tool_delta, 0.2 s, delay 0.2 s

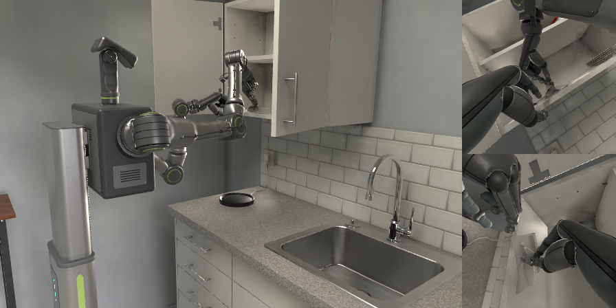R 108 90 1795, 56 82 12, -13 -5 99, 0, tips 14 46 148, 21 59 149, 8 53 75, -12 51 66, -26 50 60. L 3 144 1788, 81 53 26, -50 85 -16, 16, tips 18 -32 148, 18 -80 150, 7 -52 88, -12 -48 79, -26 -47 71. Camera 1530, 0 20 98, 100 0 0

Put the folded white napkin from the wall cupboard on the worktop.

R498501500499499500500t505517495i502484493m500501499r500500500l500501499 L500500500500500500499t500500500i500500500m500500500r499500500l501500500
